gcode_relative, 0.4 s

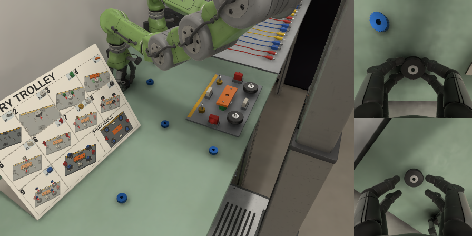R 533 -241 54, 0 0 -100, -75 66 0, 52, tips 19 -34 146, 18 34 146, -18 34 146, -18 -35 146. L 576 -37 14, 0 0 -100, 0 100 0, 34, tips 19 25 146, 18 -25 146, -18 -25 146, -18 25 146. Base. Camera -41 765 785, 31 -65 -69, -90 -44 0

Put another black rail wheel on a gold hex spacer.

T1 G91 G1 X0.3 Y-0.1 Z-0.2 A0.0 B0.0 C0.0 S52.8
T2 G91 G1 X-23.7 Y1.6 Z37.6 A0.0 B0.0 C0.0 S19.1
T2 M100 (thumb) -0.5 3.1 1.7
T2 M100 (index) 0.0 -4.5 2.8
T2 M100 (middle) 0.0 -4.3 2.8
T2 M100 (ring) 0.0 4.5 2.7
